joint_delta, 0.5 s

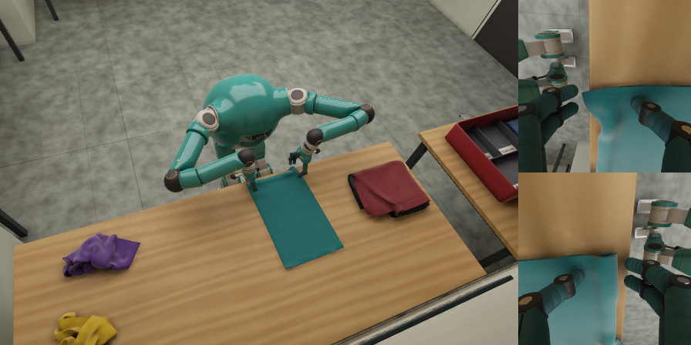R joints 105 67 -48 131 102 -95 -90, 388 -110 823, -3 17 -99, -100 0 3, 46, tips 0 -32 145, 12 31 146, -12 31 147. L joints 120 78 -68 134 107 -81 -96, 380 127 823, -3 -17 -98, 100 0 -3, 61, tips 0 39 146, 12 -38 147, -12 -39 147. Torso joints 279. Base. Camera 1103 -476 2130, -48 27 -83, 37 92 8

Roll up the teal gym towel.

R495500498502494503499501i500500500m500500500 L496498498501494503501501t500500500i500500500m500500500
